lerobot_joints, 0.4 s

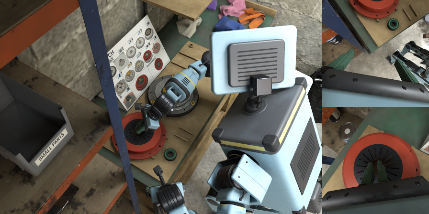R joints 129 -7 -91 78 -109 63 -134, 546 209 80, 41 41 -82, 71 -70 0, 12. L joints 149 115 -79 138 118 -93 -16, 289 398 154, 33 -35 -88, -72 -70 0, 110. Torso joints 305. Base. Camera 89 724 1237, 31 -48 -82, -84 -55 0
{"right_j1.pos": 128.8, "right_j2.pos": -7.3, "right_j3.pos": -90.7, "right_j4.pos": 77.9, "right_j5.pos": -109.2, "right_j6.pos": 63.3, "right_j7.pos": -134.4, "right_grip.pos": 11, "left_j1.pos": 149.0, "left_j2.pos": 115.1, "left_j3.pos": -79.5, "left_j4.pos": 138.4, "left_j5.pos": 118.3, "left_j6.pos": -92.6, "left_j7.pos": -15.8, "left_grip.pos": 100, "t1.pos": 305.0, "forward.pos": 0.0, "left.pos": 0.0, "turn_left.pos": 0.0}

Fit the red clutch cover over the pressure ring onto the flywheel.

{"right_j1.pos": 128.0, "right_j2.pos": -7.4, "right_j3.pos": -91.4, "right_j4.pos": 77.7, "right_j5.pos": -109.9, "right_j6.pos": 62.6, "right_j7.pos": -134.2, "right_grip.pos": 11, "left_j1.pos": 149.0, "left_j2.pos": 115.1, "left_j3.pos": -79.4, "left_j4.pos": 138.4, "left_j5.pos": 118.3, "left_j6.pos": -92.6, "left_j7.pos": -15.8, "left_grip.pos": 100, "t1.pos": 305.0, "forward.pos": 0.0, "left.pos": 0.0, "turn_left.pos": 0.0}
